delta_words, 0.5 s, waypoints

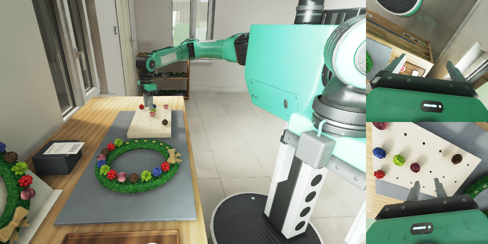R -171 376 975, 0 100 0, 58 0 -81, 39. L 193 232 226, 0 100 0, 35 0 -94, 110. Base. Camera 485, 0 43 90, 100 -1 0

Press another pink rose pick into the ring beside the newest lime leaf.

R right 12 down 41 away 43 cw 3 L right 0 B500500500
